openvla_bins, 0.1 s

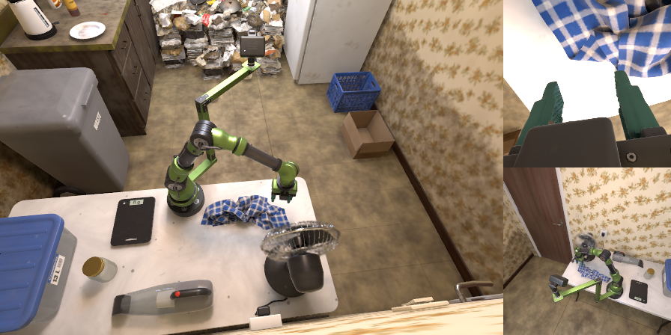R 123 131 1026, -3 54 84, -100 -8 1, 55. Camera 1819, 3 -55 -84

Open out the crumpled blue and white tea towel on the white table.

136 144 132 128 140 145 130
